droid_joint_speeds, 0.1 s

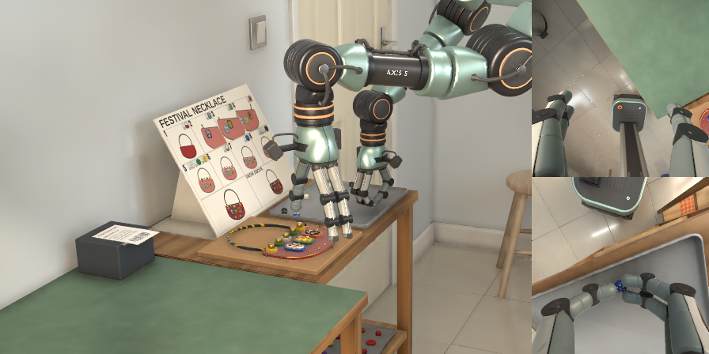R joints -39 37 96 34 -56 -14, 180 -428 23, 0 0 -100, 95 32 0, 6, tips 0 -13 130, 12 10 131, -12 9 131. L joints 41 -11 58 -9 -99 96, 614 134 243, 0 0 -100, 0 -100 0, 126, tips 0 75 145, 12 -74 147, -12 -74 147. Torso joints 945. Base. Camera 1195 1283 699, -38 -88 -29, -91 41 -4

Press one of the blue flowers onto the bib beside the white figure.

[-0.05, 0.08, 0.21, -0.01, -0.12, 0.16, 1.00, 0.000, 0.000, 0.000, 0.000, 0.000, 0.000, 0.000, 0.000, 0.000, 0.00, 0.00, 0.00, 0.00, 0.00, 0.00, 0.00, 0.000, 0.000, 0.000, 0.000, 0.000, 0.000, 0.000, 0.000, 0.000, 0.000, 0.000, 0.000, 0.00]
